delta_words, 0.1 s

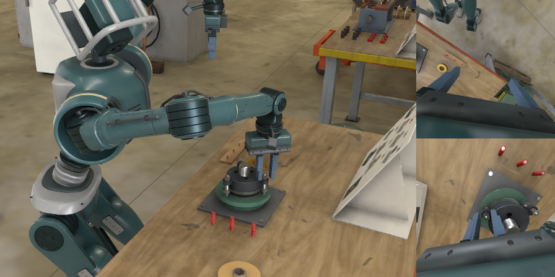R 166 720 1266, 0 100 0, -97 0 -23, 24. L 24 528 1747, 0 100 0, 4 0 100, 110. Base. Camera 822, 1 44 90, 100 -2 0

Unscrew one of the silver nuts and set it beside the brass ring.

R right 0 tipaway 0 L right 0
